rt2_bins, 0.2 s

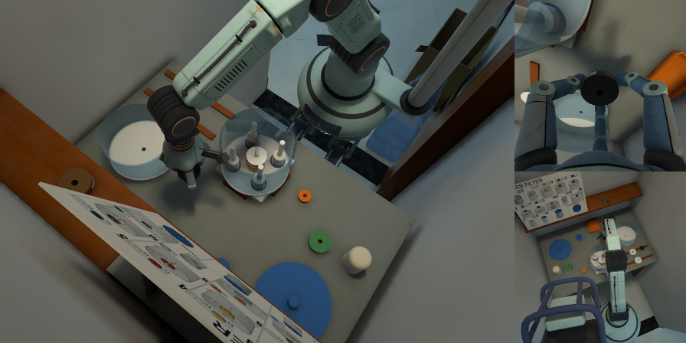R 500 -132 109, 1 0 -100, 99 -11 1, 48, tips 0 -32 146, 28 16 146, -28 16 146. Base. Camera 713 192 916, -36 -22 -91, -62 79 6

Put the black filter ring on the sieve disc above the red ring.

0 112 136 162 128 129 134 195 128 128 128 128 128 128 128 128 128 128 128 128
